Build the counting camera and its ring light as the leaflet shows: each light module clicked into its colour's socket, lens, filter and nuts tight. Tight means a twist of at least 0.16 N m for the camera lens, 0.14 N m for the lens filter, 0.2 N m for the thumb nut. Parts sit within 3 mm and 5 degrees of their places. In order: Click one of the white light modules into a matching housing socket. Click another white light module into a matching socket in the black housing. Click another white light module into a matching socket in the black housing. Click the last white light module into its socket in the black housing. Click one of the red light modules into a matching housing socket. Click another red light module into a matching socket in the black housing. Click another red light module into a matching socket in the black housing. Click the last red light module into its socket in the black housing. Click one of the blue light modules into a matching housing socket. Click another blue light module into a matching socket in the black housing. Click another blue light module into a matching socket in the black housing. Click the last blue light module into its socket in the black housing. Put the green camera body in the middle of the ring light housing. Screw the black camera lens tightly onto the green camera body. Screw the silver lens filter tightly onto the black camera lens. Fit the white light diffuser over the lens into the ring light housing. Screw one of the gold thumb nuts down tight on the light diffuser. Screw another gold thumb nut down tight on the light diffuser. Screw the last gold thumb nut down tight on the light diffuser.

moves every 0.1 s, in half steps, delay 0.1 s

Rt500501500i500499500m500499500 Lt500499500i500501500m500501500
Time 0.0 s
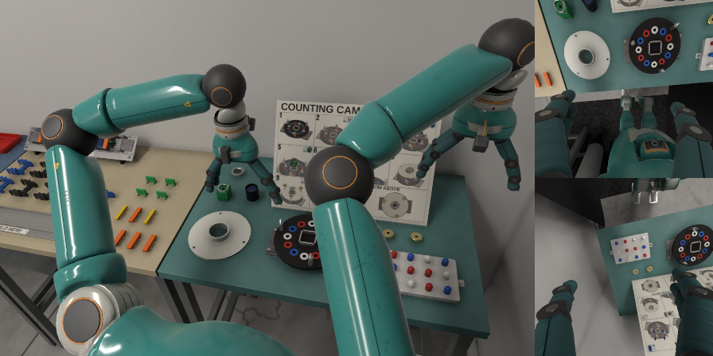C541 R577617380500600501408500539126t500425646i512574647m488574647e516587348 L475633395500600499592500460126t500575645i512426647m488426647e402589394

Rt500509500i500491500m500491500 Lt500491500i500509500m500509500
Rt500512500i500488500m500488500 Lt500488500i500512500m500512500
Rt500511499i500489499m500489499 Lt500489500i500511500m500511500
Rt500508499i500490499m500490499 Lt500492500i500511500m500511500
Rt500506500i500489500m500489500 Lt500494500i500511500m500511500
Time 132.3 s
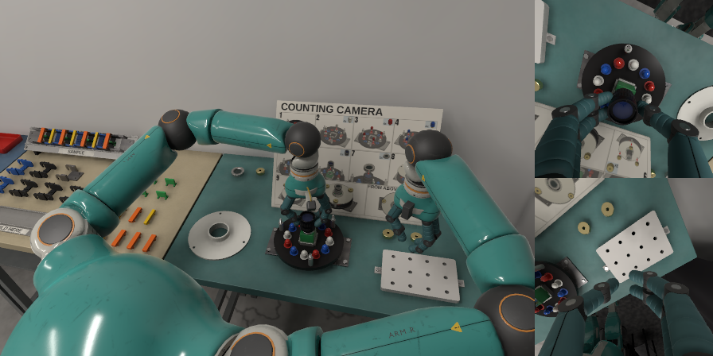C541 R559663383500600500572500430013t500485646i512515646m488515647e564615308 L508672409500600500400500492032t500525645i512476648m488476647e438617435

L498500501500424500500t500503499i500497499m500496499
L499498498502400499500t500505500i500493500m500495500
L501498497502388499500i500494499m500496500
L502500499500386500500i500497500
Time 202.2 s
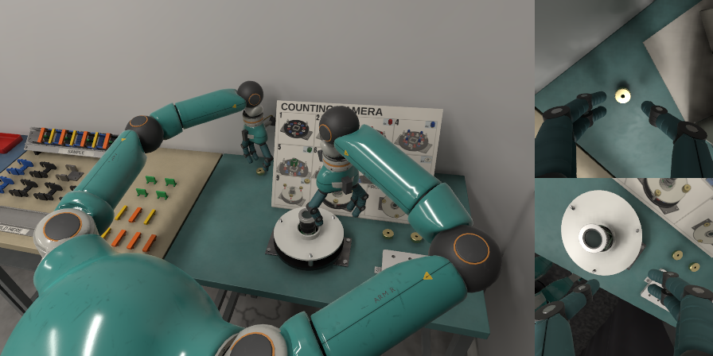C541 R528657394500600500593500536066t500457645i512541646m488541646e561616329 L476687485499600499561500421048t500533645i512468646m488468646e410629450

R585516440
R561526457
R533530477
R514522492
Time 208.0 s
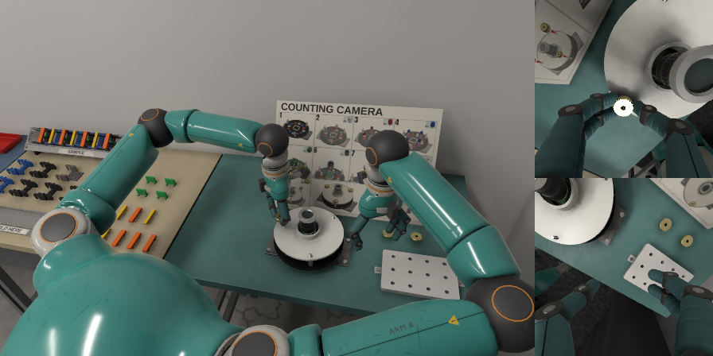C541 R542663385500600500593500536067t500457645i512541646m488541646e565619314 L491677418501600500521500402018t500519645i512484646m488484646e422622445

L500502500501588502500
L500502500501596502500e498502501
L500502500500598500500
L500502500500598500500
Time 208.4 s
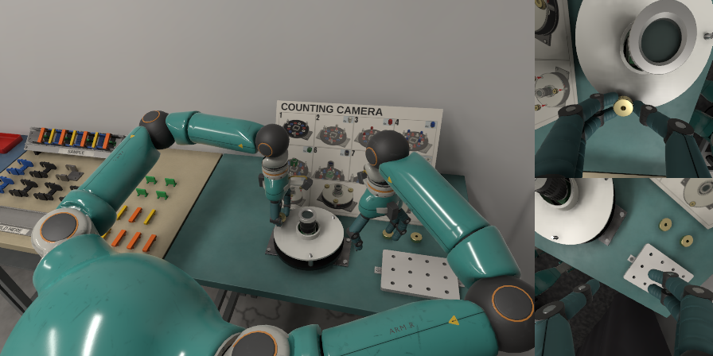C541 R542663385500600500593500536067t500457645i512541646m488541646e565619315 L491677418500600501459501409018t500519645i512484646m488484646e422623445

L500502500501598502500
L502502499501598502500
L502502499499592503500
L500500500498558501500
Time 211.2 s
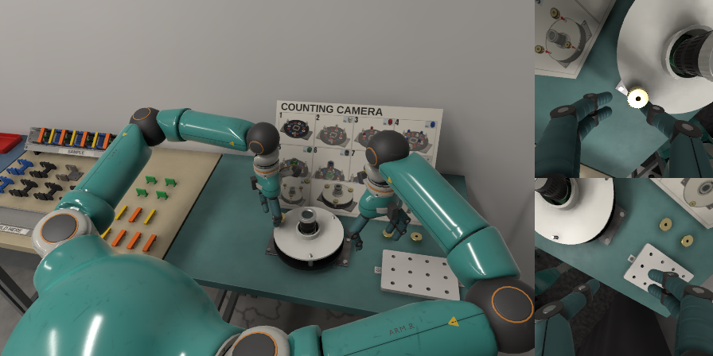C541 R542663385500600500593500536067t500457645i512541646m488541646e565619315 L485678423500600500527500404038t500531647i512476646m488476647e415622448

L507502538500498500500t500492498
L524500530t500492498
L532500513
L535500495
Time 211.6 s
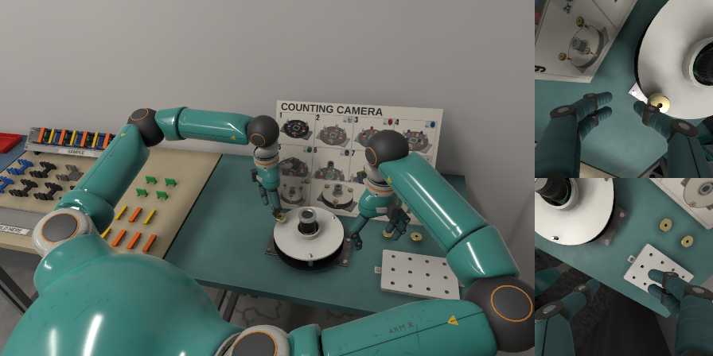C541 R542663385500600500593500536067t500457645i512541646m488541646e565619315 L488678429500600500528500404027t500520644i512476646m488476647e416622447

L533500482t500503501
L529500470t500507502
L521502461t500510503
L503502456t500513504
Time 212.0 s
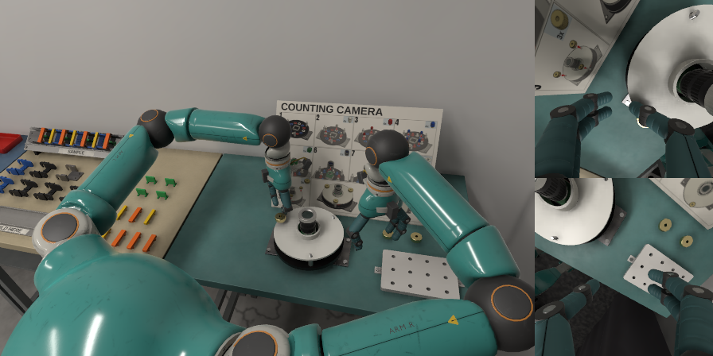C541 R542663385500600500593500536067t500457645i512541646m488541646e565619315 L494678425500600500528500404023t500516643i512476646m488476647e422622445

L485502460t500514504
L471502476t500510502
L466502495t500503500
L468502508t500497499
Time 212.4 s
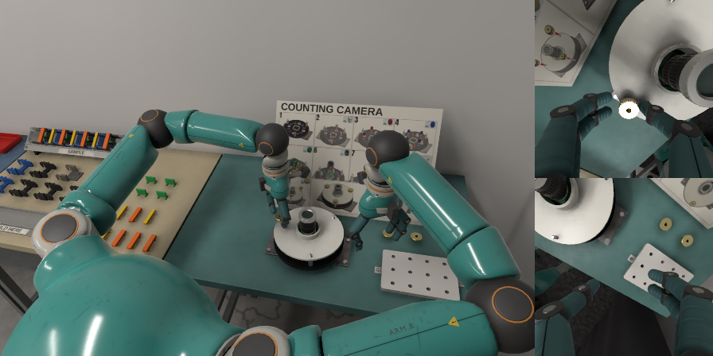C541 R542663385500600500593500536067t500457645i512541646m488541646e565619315 L490678420500600501528500404037t500530647i512476646m488476647e420622446

L471500521t500495499e467494511
L479500530t500493499
L490500537t500492499
L507500538t500491498
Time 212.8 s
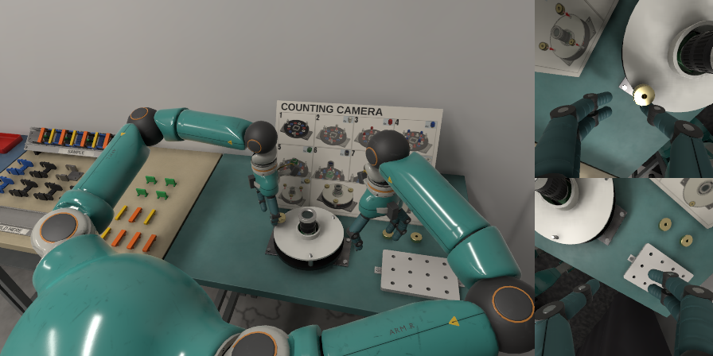C541 R542663385500600500593500536067t500457645i512541646m488541646e565619314 L484678424500600500527500404037t500530646i512476646m488476647e414622448

L523500533t500491498
L532500513t500496499
L536500497
L533500482t500503501
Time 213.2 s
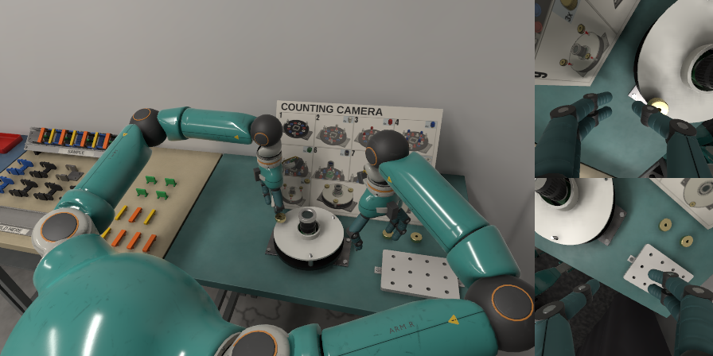C541 R542663385500600500593500536067t500457645i512541646m488541646e565619315 L490678429500600500528500404025t500518644i512476646m488476647e418622447

L529500470t500506502
L518502461t500509502
L504502457t500513503
L486502462t500515503
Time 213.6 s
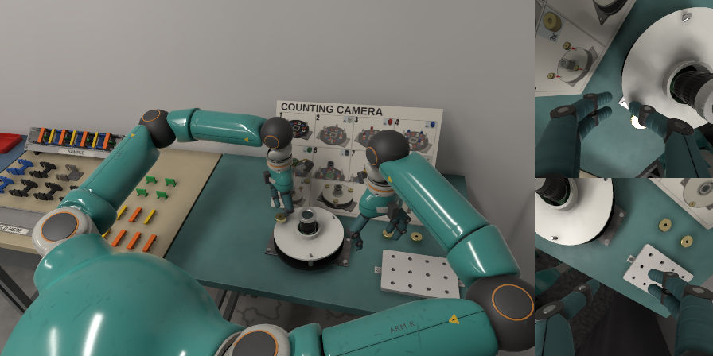C541 R543663385500600500593500536067t500457645i512541646m488541646e565619315 L495678423501600500528500404026t500519644i512476646m488476647e423622445

L469502472t500513503
L465502493
L468500508t500499500
L471500521t500495499
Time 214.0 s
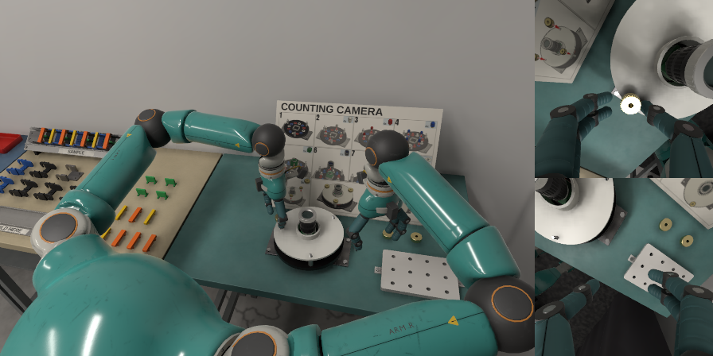C541 R542663385500600500593500536067t500457645i512541646m488541646e565619314 L488678421500600500528500404038t500532647i512476646m488476647e418622446

L479500530t500493499
L492500536t500492499
L505500539t500490498
L524500530t500490498
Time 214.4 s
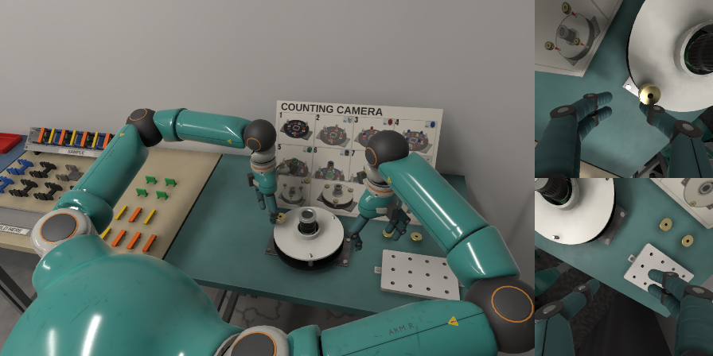C541 R542662385500600500593500536067t500457645i512541646m488541646e565619314 L485678427500600500527500404033t500527646i512476646m488476647e414623448

L533500515
L536500497t500499500
L534500483t500503501
L529502470t500505501e529492486
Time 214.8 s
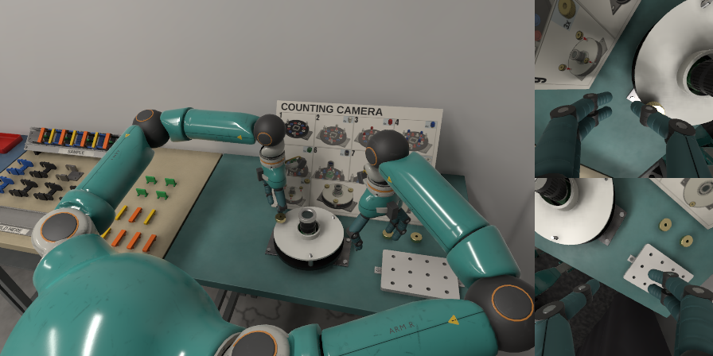C541 R542663385500600500593500536067t500457645i512541646m488541646e565619315 L492678428500600500528500404023t500516643i512476646m488476647e420623446

L519502462t500508502
L502502458t500512503
L485504460t500514504
L470504474t500513503
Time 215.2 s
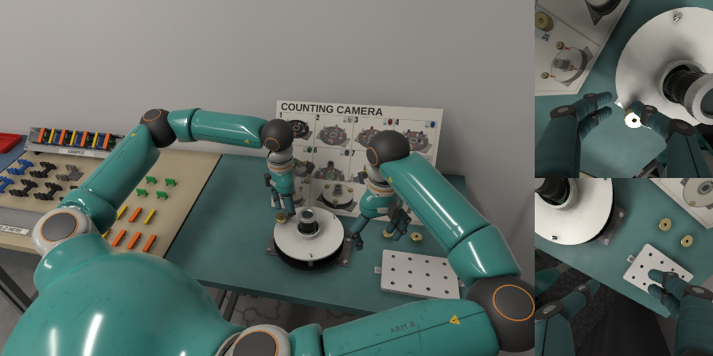C541 R543663385500600500593500536067t500457645i512541646m488541646e565618314 L494678421500600500528500404032t500525645i512476646m488476647e423621445

L462502493
L466500510t500499500
L471500521
L481500531t500495499
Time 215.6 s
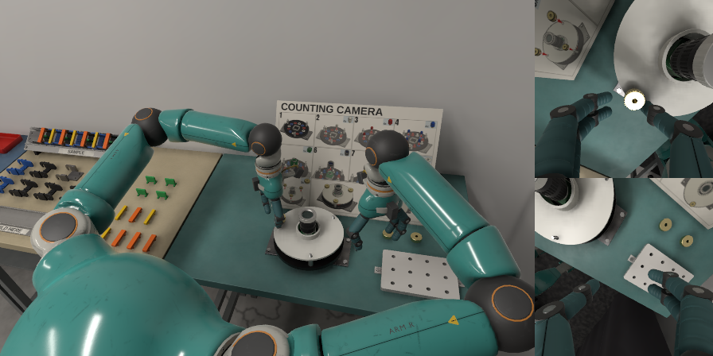C541 R542663385500600500593500536067t500457645i512541646m488541646e565618314 L486678422500600500528500404039t500532647i512476646m488476647e416622447

L490500537t500493499
L506500536t500492498
L522500531t500491498
L536498516t500494499
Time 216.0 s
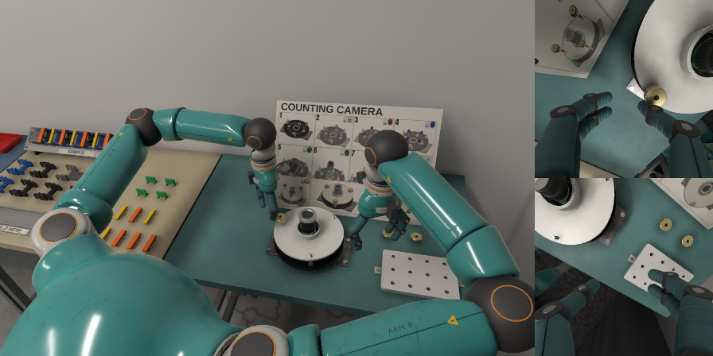C541 R542663385500600500593500536067t500457645i512541646m488541646e565618315 L486678428500600500527500404031t500524645i512476646m488476647e414622448

L539498499
L536500482
L529502470t500504501
L519502462t500508502
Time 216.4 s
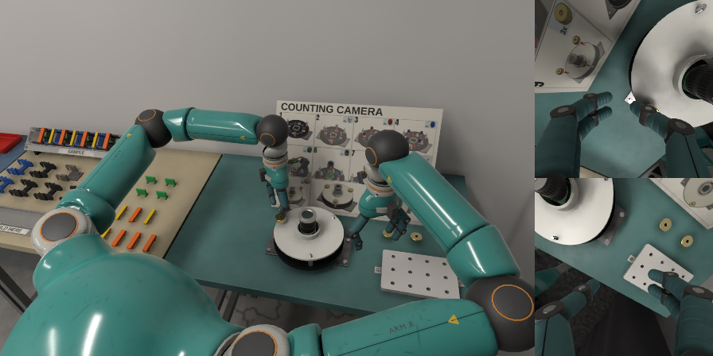C541 R542663385500600500593500536067t500457645i512541646m488541646e565618315 L493678427500600501528500404022t500515643i512476646m488476647e421622445

L506502456t500512503
L488502451t500515504
L475502457t500514503
L482500478
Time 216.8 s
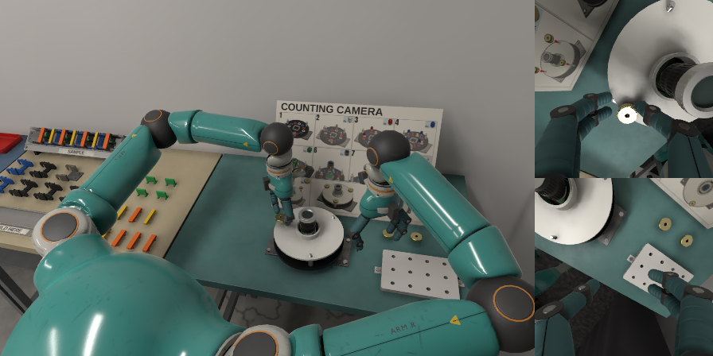C541 R542663385500600500593500536067t500457645i512541646m488541646e565618314 L492678418500600501528500404035t500528646i512476646m488476647e422622445

L496500493t500499500
Lt500496499
hold
hold
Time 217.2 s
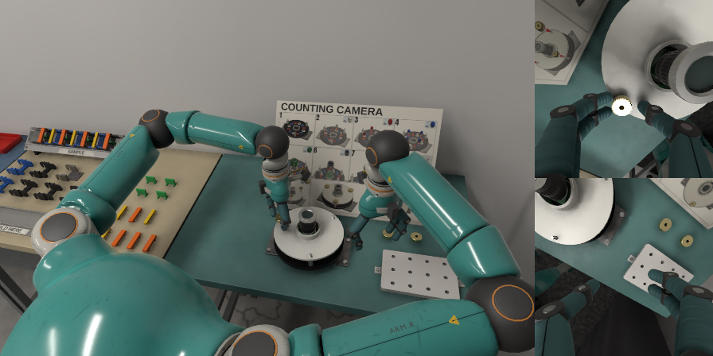C541 R542663385500600500593500536067t500457645i512541646m488541646e565618314 L491678417500600500528500404033t500526645i512476646m488476647e422622445

Lt500499500
L490500506t500499500
L475500520
L467500530
L471500532
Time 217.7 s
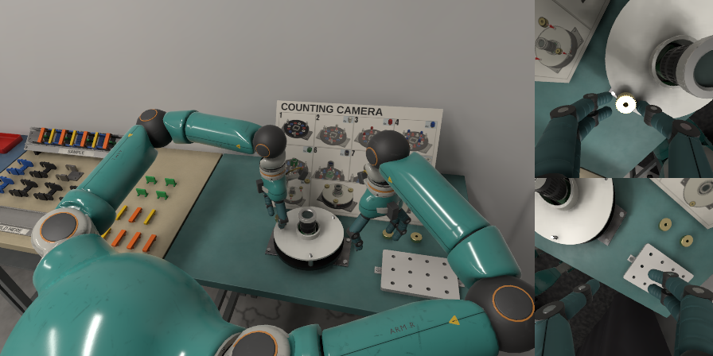C541 R542663385500600500593500536067t500457645i512541646m488541646e565618314 L488678420500600500527500404034t500527646i512476646m488476647e418622447

L483500537t500496499
L496502538t500493499
L512500535
L526500524t500495499e513492494
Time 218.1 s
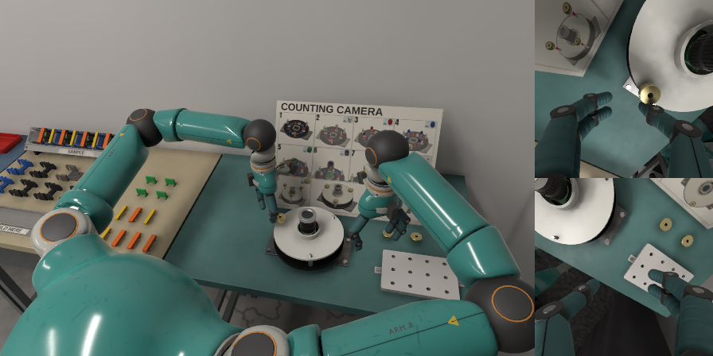C541 R542663385500600500593500536067t500457645i512541646m488541646e565618314 L484678426500600500527500404034t500527646i512476646m488476647e414623448

L536500508t500497499e527496490
L535500492e535500488
L532500480t500503501
L528500469t500506502
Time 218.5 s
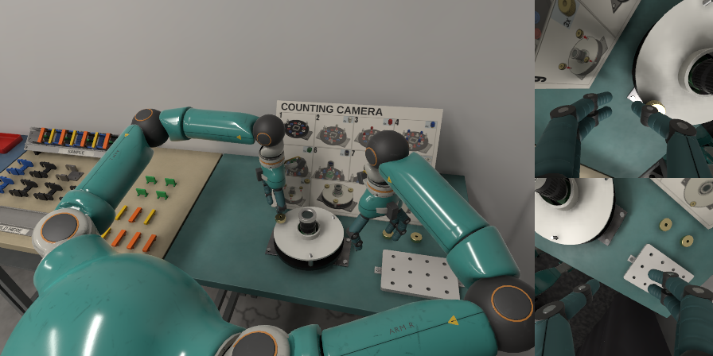C541 R542663385500600500593500536067t500457645i512541646m488541646e565619315 L491678428500600500528500404025t500518643i512476646m488476647e420622446

L514502463t500509503
L500502458t500512503
L484504463t500513503
L469504477t500510502
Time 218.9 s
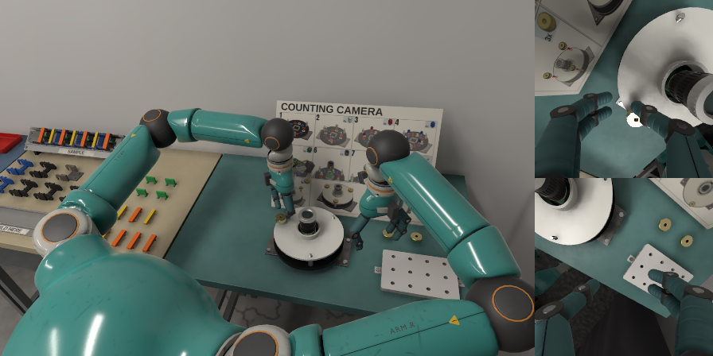C541 R543663385500600500593500536067t500457645i512541646m488541646e565619315 L494678421500600500528500404031t500524645i512476646m488476647e423622445

L466500495t500503501
L468500508t500497499
L472500520t500495499
L479500530t500494499
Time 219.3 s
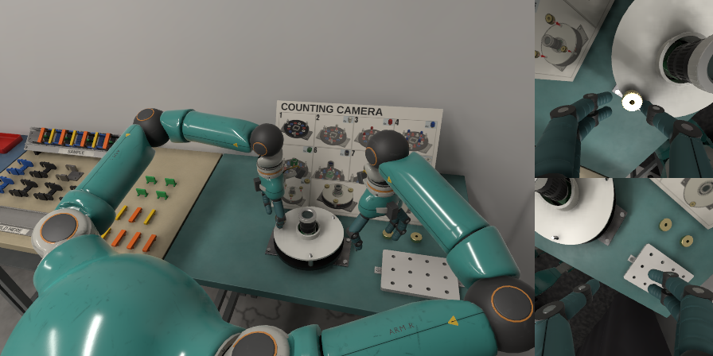C541 R542663385500600500593500536067t500457645i512541646m488541646e565619315 L487678421500600500528500404037t500530646i512476646m488476647e416622447

L482500528t500493499
L481500512t500492498
L493500488t500494498
L514500465t500499500
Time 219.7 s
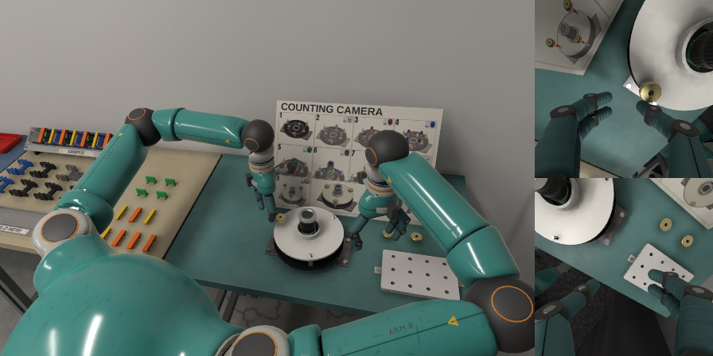C541 R542663385500600500593500536067t500457645i512541646m488541646e565619315 L483678424500600500528500404031t500524645i512476646m488476647e413622448

L534500460t500502501
L547500473
L539500487
L518500496
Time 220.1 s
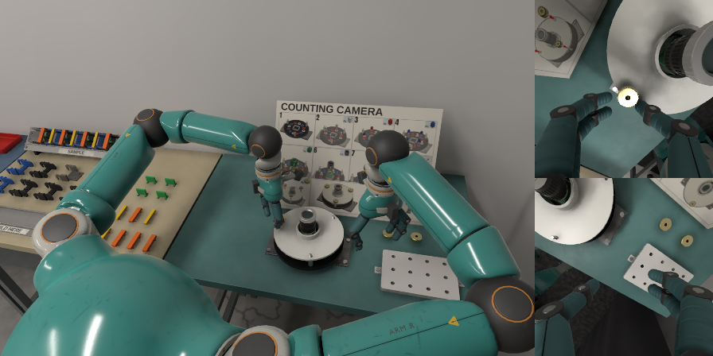C541 R542663385500600500593500536067t500457645i512541646m488541646e565619315 L490678418500600500528500404031t500525646i512476646m488476647e422622445

hold
L500500500
hold
L493500507
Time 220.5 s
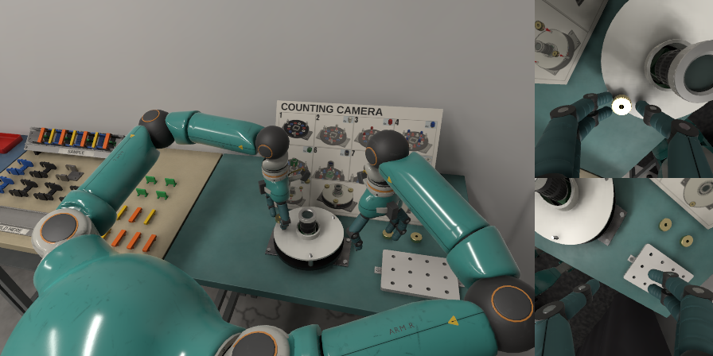C541 R542663385500600500593500536067t500457645i512541646m488541646e565619315 L491678417500600500528500404032t500525646i512476646m488476647e422622445

L477500519e471494511
L468500527
L471500530
L481502533t500496499
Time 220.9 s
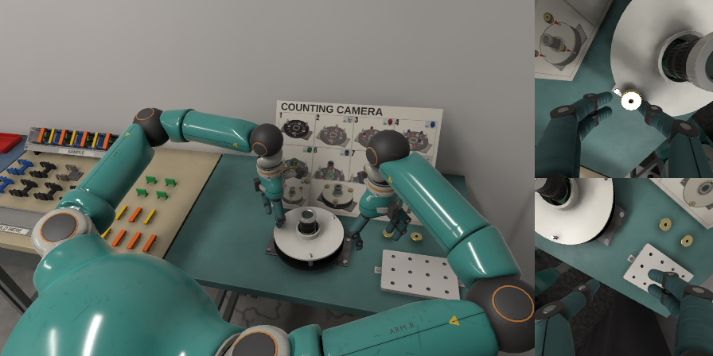C541 R542663385500600500593500536067t500457645i512541646m488541646e565619314 L487678421500600500527500404036t500529647i512476646m488476647e416622447

L492500536
L505500535t500493498
L520500528t500493498
L529500517
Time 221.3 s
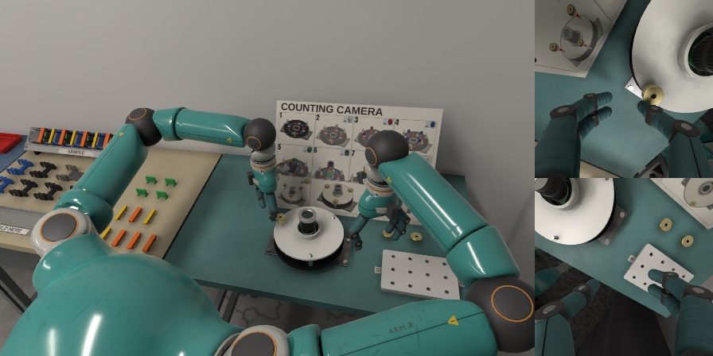C541 R542663385500600500593500536067t500457645i512541646m488541646e565619315 L485678427500600500527500404031t500525645i512476646m488476647e414622448

L533500503t500499500
L532500492t500502501
L529500479t500504501
L529500475t500507502
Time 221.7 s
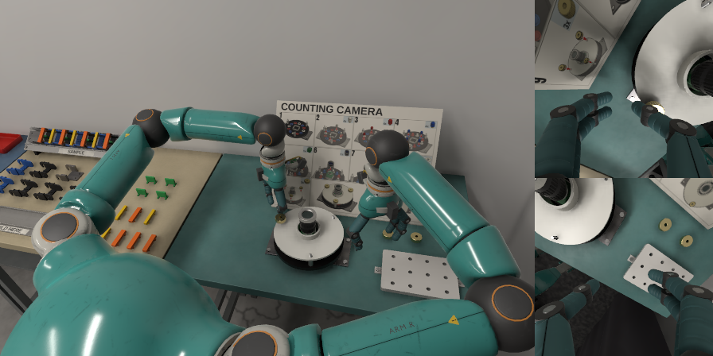C541 R542663385500600500593500536067t500457645i512541646m488541646e565619315 L491678428500600500528500404025t500518643i512476646m488476647e420622446

L530500476t500510503
L521502473t500511503
L507500465t500504501
L488500462t500500499
